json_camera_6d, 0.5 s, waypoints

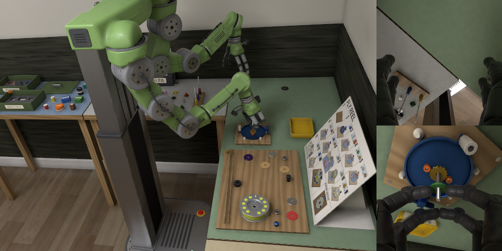R 314 -11 1647, 38 68 63, -38 -50 78, 16, tips 19 -16 131, 18 16 131, -18 6 130, -18 -6 130. L 245 -293 1846, 12 81 58, 54 44 -72, 126, tips 18 74 147, 18 -74 147, -18 -74 147, -18 74 147. Base. Camera 1041, -12 -81 -58
{"right": {"position": [0.314, -0.011, 1.647], "rotation": [-0.843, 0.533, -0.073, -0.384, -0.500, 0.776], "gripper": 0.016, "thumb": [0.019, -0.016, 0.131], "index": [0.018, 0.016, 0.131], "middle": [-0.018, 0.006, 0.130], "ring": [-0.018, -0.006, 0.130]}, "left": {"position": [0.245, -0.293, 1.846], "rotation": [0.837, -0.393, 0.381, 0.535, 0.439, -0.722], "gripper": 0.126, "thumb": [0.018, 0.074, 0.147], "index": [0.018, -0.074, 0.147], "middle": [-0.018, -0.074, 0.147], "ring": [-0.018, 0.074, 0.147]}, "base": [0.000, 0.000, 0.000]}

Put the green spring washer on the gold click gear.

{"right": {"position": [0.318, 0.016, 1.666], "rotation": [-0.842, 0.535, -0.072, -0.384, -0.500, 0.776], "gripper": 0.001, "thumb": [0.019, -0.011, 0.128], "index": [0.018, 0.008, 0.127], "middle": [-0.018, 0.002, 0.128], "ring": [-0.018, -0.003, 0.128]}, "left": {"position": [0.245, -0.293, 1.846], "rotation": [0.837, -0.393, 0.382, 0.535, 0.440, -0.721], "gripper": 0.126, "thumb": [0.018, 0.074, 0.147], "index": [0.018, -0.074, 0.147], "middle": [-0.018, -0.074, 0.147], "ring": [-0.018, 0.074, 0.147]}, "base": [0.000, 0.000, 0.000]}
